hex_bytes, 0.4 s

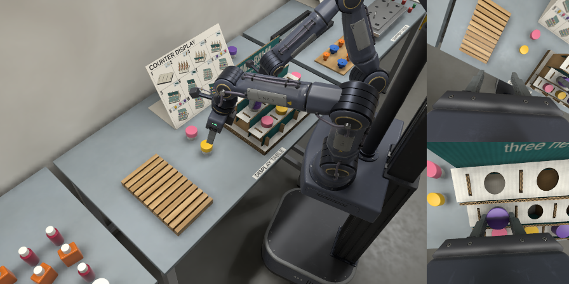R 169 1021 1032, -16 98 14, 67 0 74, 48. L 2 856 732, -19 98 7, 33 0 94, 61. Base. Camera 1183, 0 78 63, 100 0 0

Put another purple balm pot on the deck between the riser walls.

7D28008C0800800800A7380080080080080080071E800800800
